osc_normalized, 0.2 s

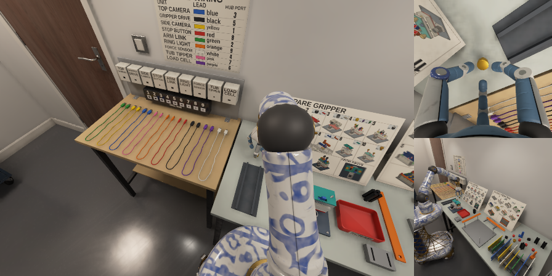R 549 117 852, 0 -1 -100, -46 89 -1, 38, tips 0 -27 146, 23 13 146, -24 14 147. Base. Camera 14 177 1477, 63 22 -75, 33 -94 0

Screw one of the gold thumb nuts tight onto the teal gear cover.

[-0.015, -0.031, -0.083, 0.000, 0.001, -0.014, 0.46, 0.000, 0.000, 0.000, 0.000, 0.000, 0.000, 0.000, 0.000, 0.000, 0.000, 0.000, 0.000]
